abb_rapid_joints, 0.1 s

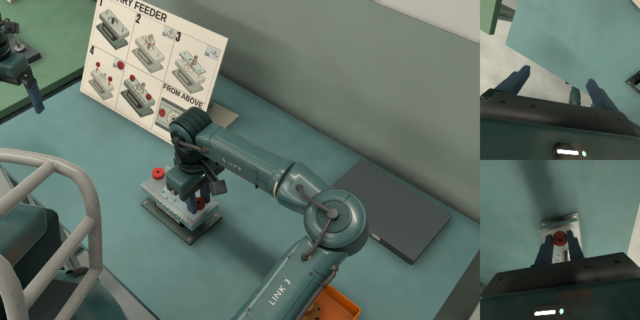R joints 118 25 -101 100 -65 87 5, 417 -63 90, 0 0 -100, -92 39 0, 27. L joints -31 133 36 77 126 -95 13, 472 396 179, 0 0 -100, 0 -100 0, 110. Torso joints 255. Base. Camera -116 -350 874, 63 23 -74, 35 -94 0
T_ROB_R: MoveAbsJ [117.9,25.3,-100.7,100.3,-64.9,87.3,4.7], vmax, fine, tool0;
T_ROB_R: g_MoveTo 26.7;
T_ROB_L: MoveAbsJ [-31.3,133.2,36.0,76.7,125.7,-94.7,13.0], vmax, fine, tool0;
T_ROB_L: g_MoveTo 110.0;
Set_torso [255.2];
Set_base [0.0,0.0,0.0];

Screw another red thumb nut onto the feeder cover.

T_ROB_R: MoveAbsJ [120.8,24.7,-104.7,100.5,-62.7,84.4,30.0], vmax, fine, tool0;
T_ROB_R: g_MoveTo 16.6;
T_ROB_L: MoveAbsJ [-31.4,133.2,36.0,76.7,125.7,-94.7,13.0], vmax, fine, tool0;
Set_base [-0.2,0.0,0.0];
